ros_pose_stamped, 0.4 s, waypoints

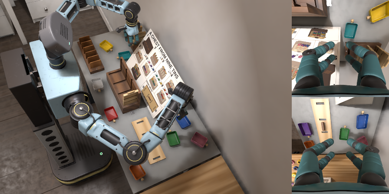R 471 -344 247, 0 0 -100, 100 -2 0, 29, tips 19 -22 131, 19 22 131, -19 22 131, -19 -22 131. L 484 199 203, 0 -2 -100, 0 100 -2, 25, tips 19 20 131, 19 -21 131, -19 -21 131, -19 20 131. Base. Camera 39 -752 1352, 28 43 -86, 91 -42 8
right_pose: {position: {x: 0.4712, y: -0.3444, z: 0.2468}, orientation: {x: 0.713, y: 0.701, z: 0.000, w: 0.001}}
right_gripper: {position: 0.0285}
right_thumb: {thumb_x: 0.0186, thumb_y: -0.0222, thumb_z: 0.1313}
right_index: {index_x: 0.0186, index_y: 0.0225, index_z: 0.1312}
right_middle: {middle_x: -0.0186, middle_y: 0.0225, middle_z: 0.1312}
right_ring: {ring_x: -0.0186, ring_y: -0.0224, ring_z: 0.1312}
left_pose: {position: {x: 0.4838, y: 0.1994, z: 0.2028}, orientation: {x: -0.002, y: 1.000, z: -0.008, w: 0.000}}
left_gripper: {position: 0.0249}
left_thumb: {thumb_x: 0.0189, thumb_y: 0.0201, thumb_z: 0.1310}
left_index: {index_x: 0.0186, index_y: -0.0210, index_z: 0.1310}
left_middle: {middle_x: -0.0186, middle_y: -0.0209, middle_z: 0.1311}
left_ring: {ring_x: -0.0186, ring_y: 0.0205, ring_z: 0.1309}
base: {forward: 0.0000, left: 0.0000, turn_left: 0.000}

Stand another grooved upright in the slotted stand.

right_pose: {position: {x: 0.4713, y: -0.3443, z: 0.2469}, orientation: {x: 0.713, y: 0.701, z: -0.001, w: 0.001}}
right_gripper: {position: 0.0288}
right_thumb: {thumb_x: 0.0186, thumb_y: -0.0223, thumb_z: 0.1313}
right_index: {index_x: 0.0186, index_y: 0.0224, index_z: 0.1312}
right_middle: {middle_x: -0.0186, middle_y: 0.0224, middle_z: 0.1312}
left_pose: {position: {x: 0.5908, y: 0.3089, z: 0.1484}, orientation: {x: -0.003, y: 1.000, z: 0.000, w: 0.000}}
left_gripper: {position: 0.0252}
left_index: {index_x: 0.0186, index_y: -0.0212, index_z: 0.1309}
left_middle: {middle_x: -0.0186, middle_y: -0.0211, middle_z: 0.1312}
left_ring: {ring_x: -0.0186, ring_y: 0.0208, ring_z: 0.1309}
